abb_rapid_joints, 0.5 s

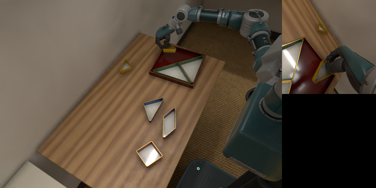R joints 85 66 -92 75 101 -54 -24, 603 -388 84, -9 -6 -99, 87 47 -11, 0, tips 15 41 124, 24 54 125, 6 54 125, -10 43 56, -22 42 51. Torso joints 647. Camera 167 436 908, 35 -47 -81, -83 -56 -3
MoveAbsJ [85.0,65.8,-92.3,75.2,101.1,-53.6,-23.7], vmax, fine, tool0;
g_MoveTo 0.0;
Set_thumb [15.0,41.3,124.4];
Set_index [23.6,54.1,125.3];
Set_middle [6.0,54.0,125.2];
Set_ring [-10.1,42.7,55.9];
Set_little [-21.9,41.5,50.5];
Set_torso [646.9];

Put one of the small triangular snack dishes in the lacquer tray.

MoveAbsJ [81.5,75.8,-88.9,80.2,110.3,-59.2,-44.8], vmax, fine, tool0;
Set_thumb [17.2,63.4,115.1];
Set_index [21.3,43.5,121.1];
Set_middle [5.3,43.4,120.0];
Set_ring [-10.2,43.0,55.8];
Set_little [-21.5,41.6,50.5];
